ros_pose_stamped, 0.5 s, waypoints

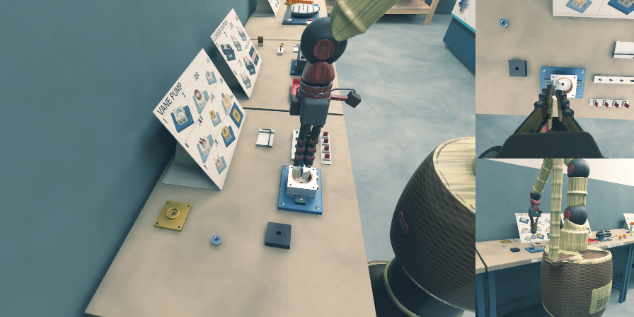R 496 -33 156, 1 1 -100, -1 -100 -1, 7. Camera 585 487 613, 11 -73 -67, -99 -11 -4
pose: {position: {x: 0.4956, y: -0.0327, z: 0.1556}, orientation: {x: -1.000, y: 0.003, z: -0.005, w: 0.006}}
gripper: {position: 0.0068}

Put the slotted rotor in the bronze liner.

pose: {position: {x: 0.4859, y: -0.0609, z: 0.1307}, orientation: {x: -1.000, y: -0.002, z: -0.002, w: 0.000}}
gripper: {position: 0.0000}
